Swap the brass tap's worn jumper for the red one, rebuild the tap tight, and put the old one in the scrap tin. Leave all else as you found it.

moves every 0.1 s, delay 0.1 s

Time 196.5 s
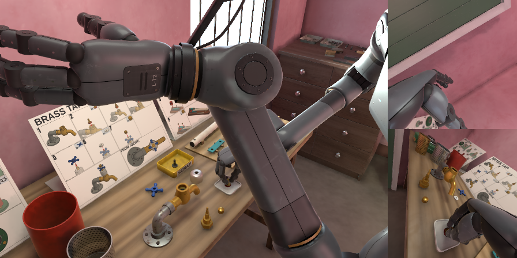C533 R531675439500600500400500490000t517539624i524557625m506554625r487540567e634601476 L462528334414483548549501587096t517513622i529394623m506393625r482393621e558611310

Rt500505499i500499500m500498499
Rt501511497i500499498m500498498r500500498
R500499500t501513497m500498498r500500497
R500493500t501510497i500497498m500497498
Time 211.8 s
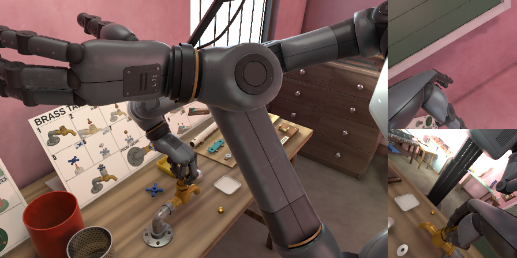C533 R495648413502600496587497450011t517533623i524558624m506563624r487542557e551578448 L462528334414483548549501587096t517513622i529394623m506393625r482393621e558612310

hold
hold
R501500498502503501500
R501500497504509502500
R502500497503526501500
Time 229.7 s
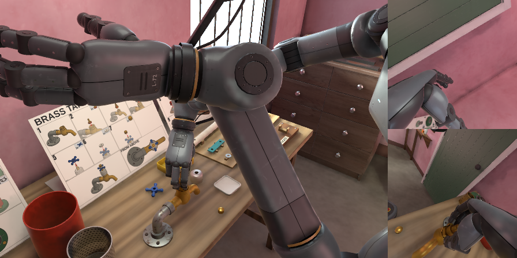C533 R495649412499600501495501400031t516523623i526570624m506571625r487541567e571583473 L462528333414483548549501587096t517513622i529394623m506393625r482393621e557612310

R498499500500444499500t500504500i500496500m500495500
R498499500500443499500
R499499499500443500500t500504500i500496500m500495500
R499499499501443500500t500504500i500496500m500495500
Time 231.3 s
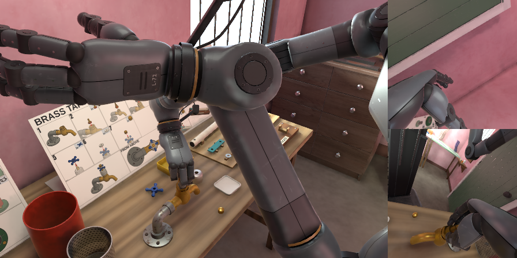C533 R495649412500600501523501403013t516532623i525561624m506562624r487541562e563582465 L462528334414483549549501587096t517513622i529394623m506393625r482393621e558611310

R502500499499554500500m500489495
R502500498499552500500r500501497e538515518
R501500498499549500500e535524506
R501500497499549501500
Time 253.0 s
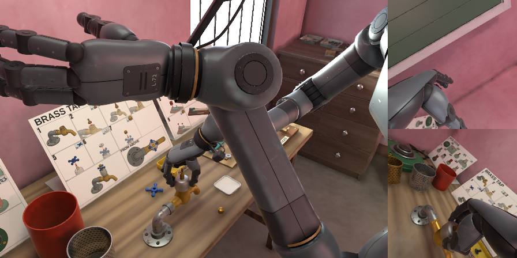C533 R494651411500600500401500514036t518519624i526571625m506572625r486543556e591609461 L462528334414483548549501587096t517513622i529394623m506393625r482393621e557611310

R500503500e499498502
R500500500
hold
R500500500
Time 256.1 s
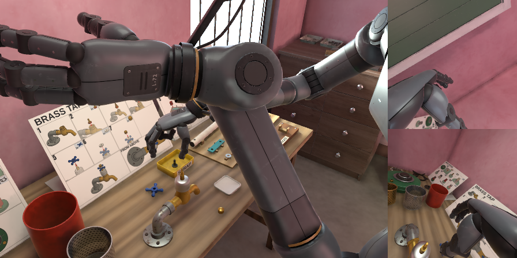C533 R483635421485597484401484498060t517508624i527585625m506585625r487540566e594603471 L462528334414483549549501587096t517513622i529394623m506393625r482393621e557611310

R478541522501485505500
R481544518506485500500
R485543514510487496500
R489541509511488493500
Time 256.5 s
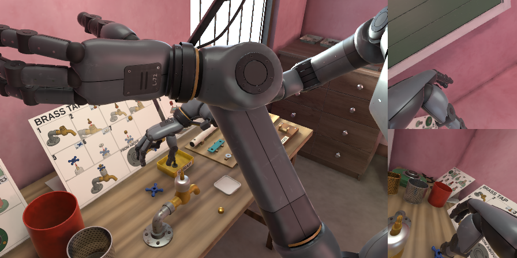C533 R473653432484597482406480473060t517508624i527585625m506585625r487540566e585596473 L462528334414483548549501587096t517513622i529394623m506393625r482393621e557611310

R492537504511489492500
R495536502511490491500
R497531501509492493500
R498521501506496496500
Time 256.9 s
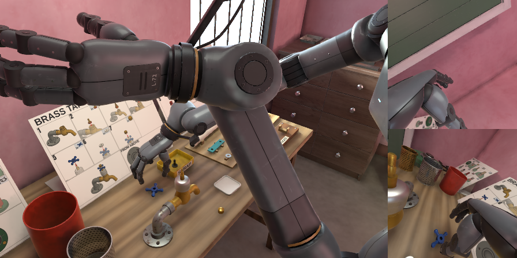C533 R470668434496600495410495458060t517508624i527585625m506585625r487540567e575593468 L462528334414483548549501587096t517513622i529394623m506393625r482393621e557611310

R500512500503498498500
R501506500
hold
hold
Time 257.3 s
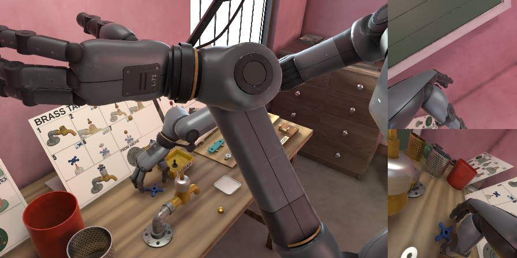C533 R470674434500600500412501453060t517508624i527585625m506585625r487540566e571593464 L462528334414483548549501587096t517513622i529394623m506393625r482393621e557611310

hold
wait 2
Rt499498500i500503500m500496499
Rt500492500i501509501m500483491
Rt500485500i502515500m500463472
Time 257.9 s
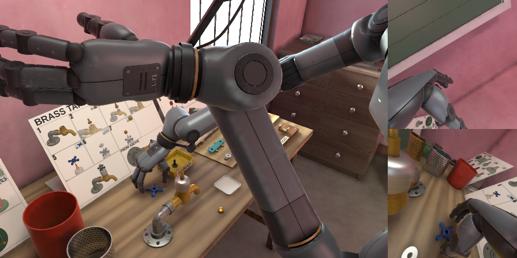C533 R470674434500600500412501453061t517506624i527589625m506579622r487540567e571594464 L462528334414483548549501587096t517513622i529394623m506393625r482393621e557611310

Rt500482499i501516499m500467461
Rt500486498i501511498m500479463
Rm500493478
hold
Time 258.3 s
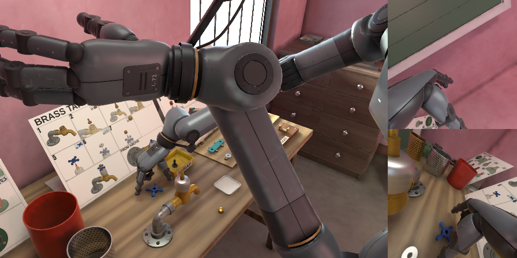C533 R470675434500600500412501453070t517488622i529605624m506545579r487540566e571594464 L462528334414483548549501587096t517513622i529394623m506393625r482393621e557611310

Rm500499496
R500500500t500502500i499494501
R500503500t500507502i499488502
R500505500500499500500t500512502i499485499
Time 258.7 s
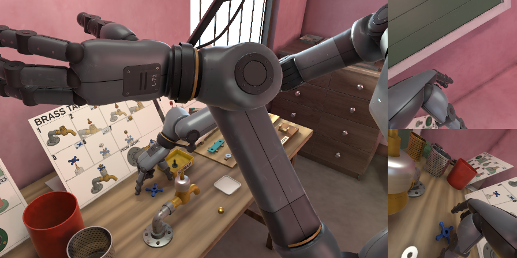C533 R470675434500600500412500453065t517490622i528599625m506544575r487540566e571594464 L462528334414483548549501587096t517513622i529394623m506393625r482393621e557611310

R500507501t500515499i499488495
R500507501t500513495i499489490
R500507499t500511490i499488486
R500506499t500511486i499490489
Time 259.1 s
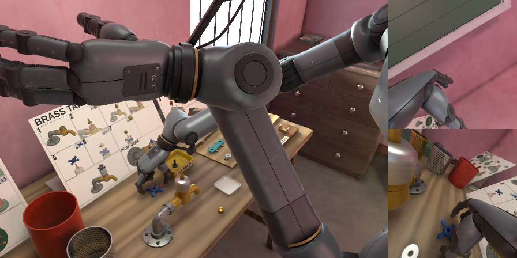C533 R470678434500600500412501453041t517506621i527583618m506544575r487540567e571594463 L462528334414483548549501587096t517513622i529394623m506393625r482393621e557611310

R500504500t500510489i500497494
Rt500504494i500498499
Rt500503498i500499500
Rt500501499i500495499
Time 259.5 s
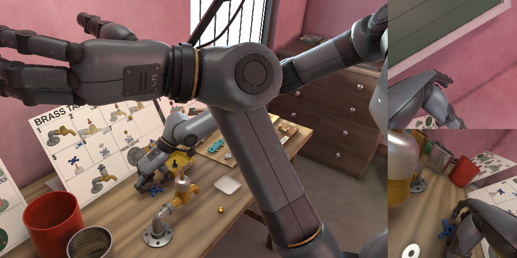C533 R470679434500600500412501453027t517516608i527576609m506544575r487540567e570595462 L462528334414483548549501587096t517513622i529394623m506393625r482393621e557611310

Rt500502500i500498500
Rt500501500i500499500
Rt500504499i500497499m500500499r500500499
Rt500502500i500499500m500501500r500500501
Rt500503499i500497499m500500499r500500499
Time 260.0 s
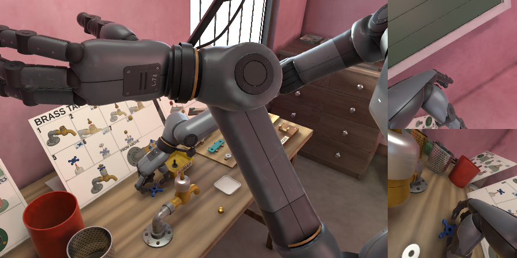C533 R470679434500600500412501453023t517518608i526573609m506544575r487540566e570595462 L462528334414483548549501587096t517513622i529394623m506393625r482393621e557611310

Rt500501500i500501501m500500501r500500501
R501504500
R501507500
R500508499
R499507499t500502500i500497500
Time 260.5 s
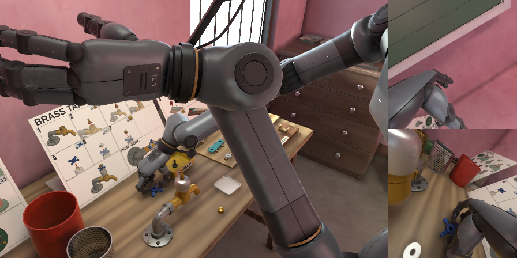C533 R470681434501600500412501453021t517521607i526572609m506544575r487540567e570595460 L462528334414483548549501587096t517513622i529394623m506393625r482393621e557611310

R500505500t500505500i500495500
Ri500495500
Ri500495500
R500500500i500495500
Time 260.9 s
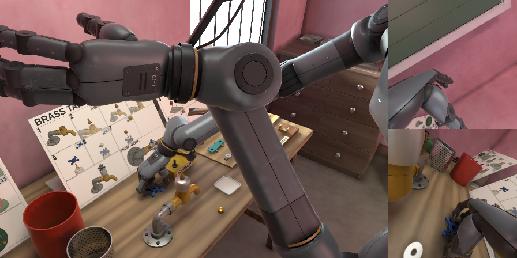C533 R470683434500600500412501453014t517525607i526567609m506544575r487540567e569596459 L462528333414483548549501587096t517513622i529394623m506393625r482393621e557611310

Rt500501500i500495500
Rt500502500i500495500
Rt500503500i500495500
Rt500499500i500499499
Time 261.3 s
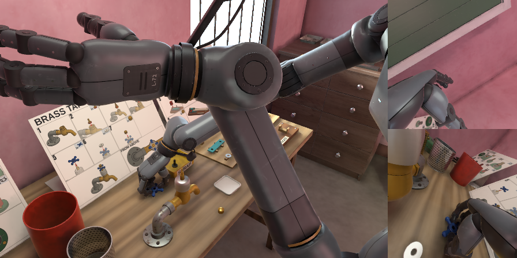C533 R470683434500600500412501453010t518526608i525562610m506544575r487540567e569596459 L462528333414483548549501587096t517513622i529394623m506393625r482393621e557611310

Rt500502499i500497498m500500499r500500499
Rt501505498i500496497m500500497r500500497
R500499500t501506498i500495497
R500493500499500501500i500494497m500500497r500500497
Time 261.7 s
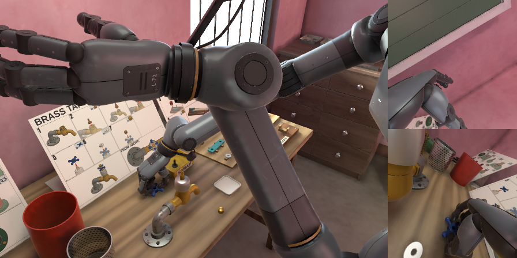C533 R470683434500600500412501453009t518528607i525561609m506544573r487540565e569596459 L462528334414483548549501587096t517513622i529394623m506393625r482393621e557611310

R501486500500501502500t500506498i499492497m500500497r500500497
R502474501500504505500m500500497r500500497
R503463499499506509500t501506498m500500497r500500497
R504456498499508513500m500500497r500500497
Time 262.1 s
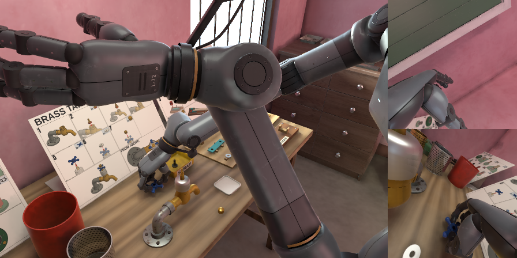C533 R470677434497600500411497455008t517528607i525561609m506544570r487540562e573596464 L462528333414483549549501587096t517513622i529394623m506393625r482393621e557611310

R506453496498510515500m500500497
R508450495497511514500m500500497r500501497
R509448493497512512500
R511448490497512508500m500500497
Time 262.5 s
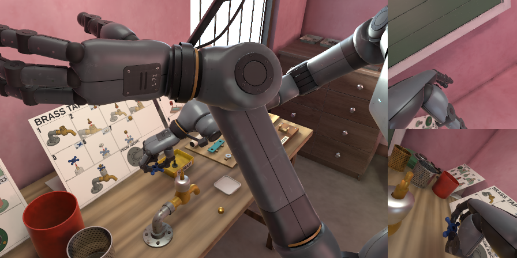C533 R472654433475597499408476470008t517529607i525561610m506544566r487541558e592603470 L462528334414483549549501587096t517513622i529394623m506393625r482393621e557611310

R514450487497512503500m500501498r500501499
R519454482497513496500e504504498
R523461476497513491500
R527475471497511487500
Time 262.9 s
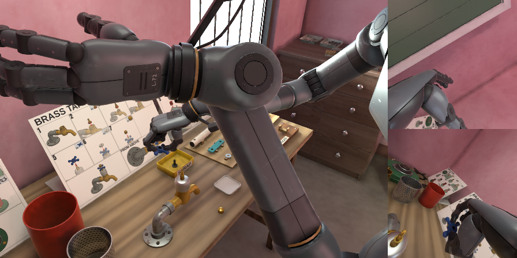C533 R480633426474597500404474489008t517529607i525561610m506545564r487542557e595606469 L462528334414483549549501587096t517513622i529394623m506393625r482393621e557612310

R530490469498510485500
R526508472499509484500
R520521478499508486500
R512523487500505491500
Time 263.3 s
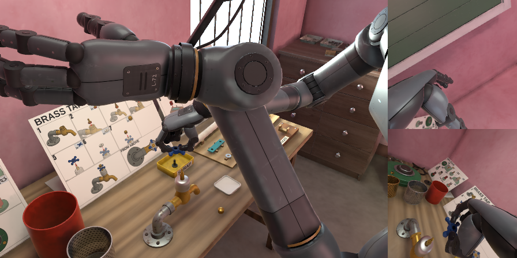C533 R491630416491600500400491503008t517529607i525561610m506545564r487542557e592608464 L462528333414483548549501587096t517513622i529394623m506393625r482393621e557612310

R505516495500502495500
R501508499500501498500
R500503500
hold
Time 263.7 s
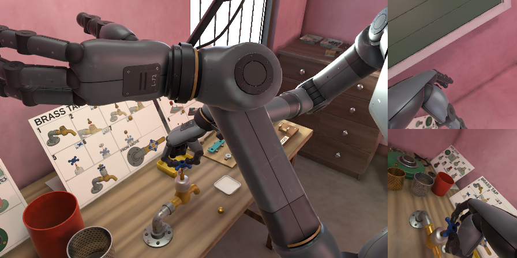C533 R494638412500600500400500508008t517529607i525561610m506545564r487542557e592610460 L462528334414483548549501587096t517513622i529394623m506393625r482393621e557612310

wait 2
R500500500
R500500500501500501500
R499500499504500503500
R499500498505500504500
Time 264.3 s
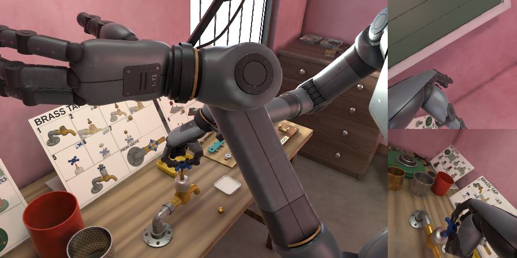C533 R494638412499600501400499508008t517529607i525561610m506545564r487542557e592610460 L462528334414483549549501587096t517513622i529394623m506393625r482393621e557612310

hold
R500501500
R500503500
R501505500
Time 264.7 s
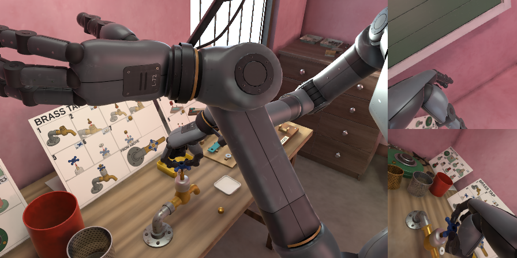C533 R494638412496600505400496508008t517529607i525561610m506545564r487542557e592610460 L462528333414483548549501587096t517513622i529394623m506393625r482393621e557612310

R501505500
R500505500
R500505500
R500505500
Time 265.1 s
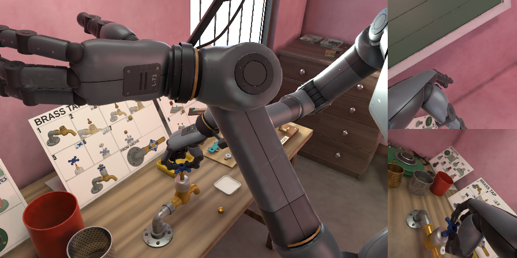C533 R494641412496600505400496508008t517529607i525561610m506545564r487542557e592611460 L462528334414483548549501587096t517513622i529394623m506393625r482393621e557612310

R500505500
R500505500
R501505500
R501505500
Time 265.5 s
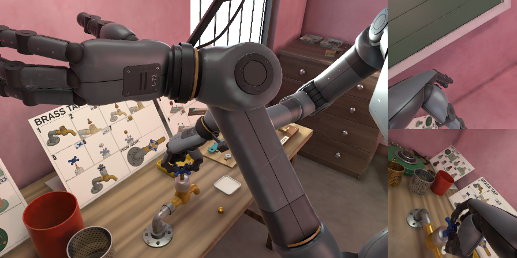C533 R494643412496600505400496508008t517529607i525561610m506545564r487542557e593611459 L462528334414483548549501587096t517513622i529394623m506393625r482393621e557612310

R500499500
hold
hold
hold
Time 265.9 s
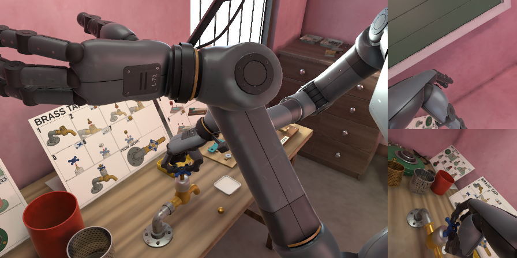C533 R494643412496600505400496508008t517529607i525561610m506545564r487542557e593611459 L462528334414483548549501587096t517513622i529394623m506393625r482393621e557612310

hold
hold
hold
R501499500
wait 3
R500501500
R500504500
R500506500
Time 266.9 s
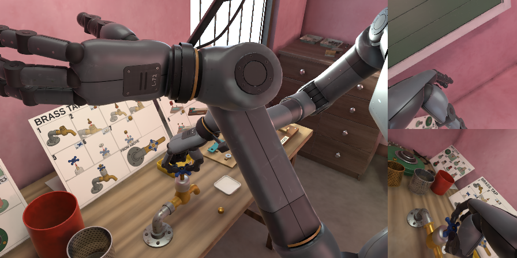C533 R494643412496600505400496508008t517529607i525561610m506545564r487542557e593611459 L462528334414483548549501587096t517513622i529394623m506393625r482393621e557612310

R500505500
R500505500
R500505500t502505498i499492495r500501500
hold
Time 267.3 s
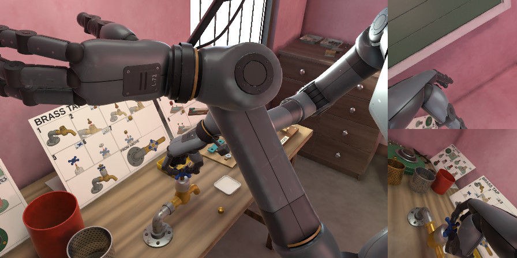C533 R494645412496600505400496508008t517529607i525561610m506545564r487542557e594611459 L462528334414483548549501587096t517513622i529394623m506393625r482393621e557612310

R500499500
R500499500
hold
hold
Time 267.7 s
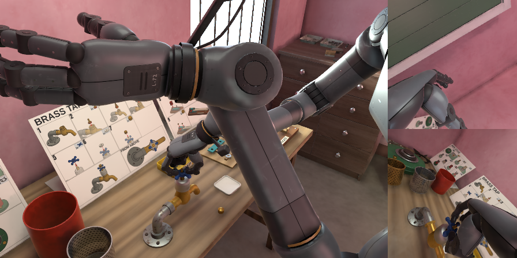C533 R494645412496600505400496508008t517528607i525561609m506545564r486543557e594611459 L462528334414483548549501587096t517513622i529394623m506393625r482393621e557612310

hold
hold
Rt501503499i500496498
Rt499500500i500499500
Rt500499500i500501500
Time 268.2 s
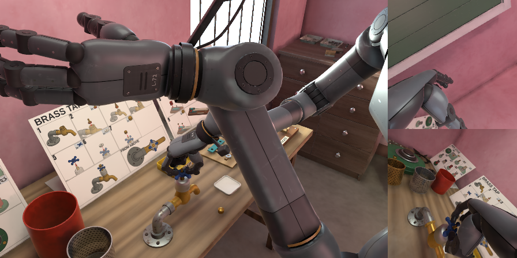C533 R494645412496600505400496508008t517528607i525562609m506545564r486543557e594611459 L462528334414483548549501587096t517513622i529394623m506393625r482393621e557612310

Rt500498500i500502500
Rt500497500i500502499
Rt500497500i500503499
Rt500492501i501509499m500499504r500499504
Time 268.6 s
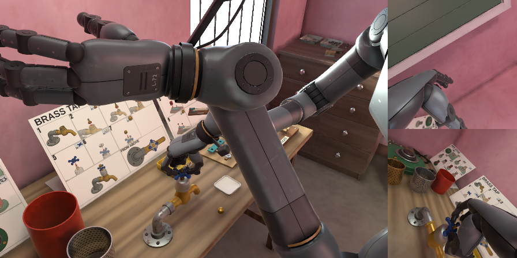C533 R494645412496600505400496508011t517526608i525564609m506545564r486543557e594611459 L462528334414483548549501587096t517513622i529394623m506393625r482393621e557612310

Rt501495500i501508500m500500506r500499505
Rt500497500m500500506r500499505
Rm500500506r500499505
R500495500m500499505r500499504
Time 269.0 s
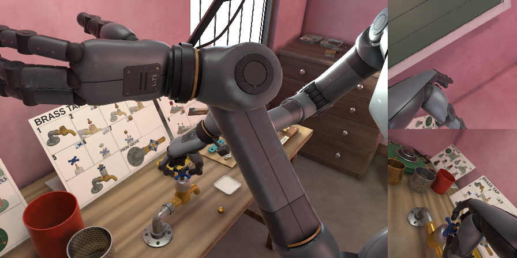C533 R494645412496600505400496508022t517520608i526572609m506545570r487542562e594611459 L462528334414483548549501587096t517513622i529394623m506393625r482393621e557612310

R500488500m500499504r500499504
R500480506499498501500m500500502
R499475515496495504500
R498484524493492506500
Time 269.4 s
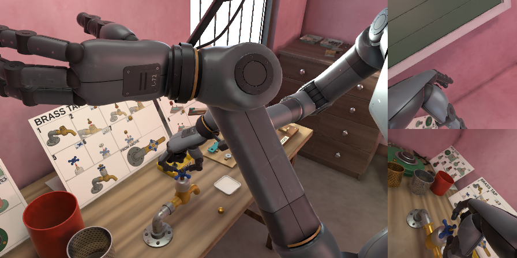C533 R494640413495600504400495507021t517520608i526572609m506544574r487540566e593611460 L462528333414483548549501587096t517513622i529394623m506393625r482393621e557612310

R497504531492489508500
R497524531492487508500
R497537527493486507500
R497544520496485505500
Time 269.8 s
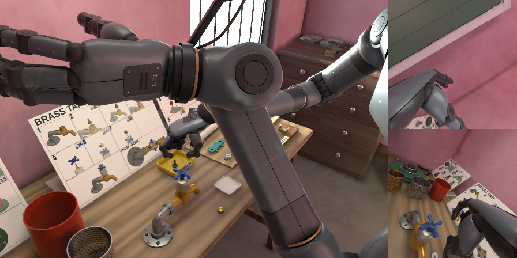C533 R492641424486599492401485492021t517520608i526572609m506544575r487540567e603607470 L462528334414483549549501587096t517513622i529394623m506393625r482393621e557612310

R497548513501485501500
R497547508505485497500
R498545505507486494500
R498541503508488492500
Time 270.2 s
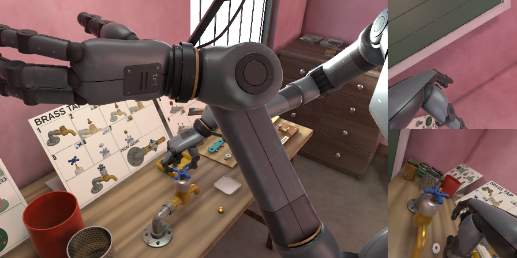C533 R490663431488599490407485468021t517520608i526572609m506544575r487540567e599602475 L462528334414483548549501587096t517513622i529394623m506393625r482393621e557612310

R498539501508490492500
R499531500507492494500
R500520500504496496500
R500511500
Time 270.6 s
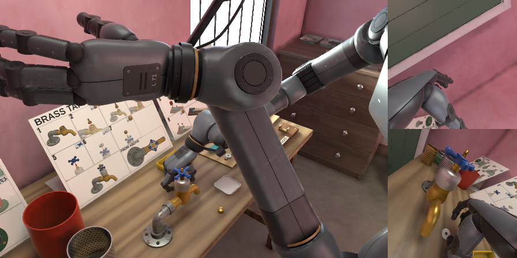C533 R490678432499600499411499454021t517520608i526572609m506544575r487540567e590601472 L462528333414483548549501587096t517513622i529394623m506393625r482393621e557612310

R501505500
R501502500500500500500
hold
hold
